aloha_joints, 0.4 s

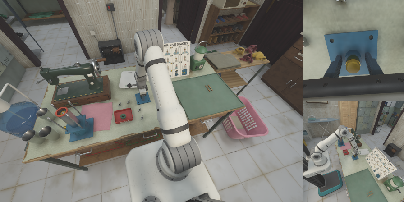R joints -2 52 102 0 26 -85, 595 21 26, 0 0 -100, 100 -4 0, 52. Torso joints 580. Base. Camera -6 129 801, 56 -17 -81, -30 -96 0
[-0.040, 0.910, 1.780, -0.004, 0.451, -1.490, 0.47, 0.580, 0.000, 0.000, 0.000]

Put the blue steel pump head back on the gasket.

[-0.040, 0.911, 1.778, -0.004, 0.452, -1.490, 0.13, 0.580, 0.000, 0.000, 0.000]
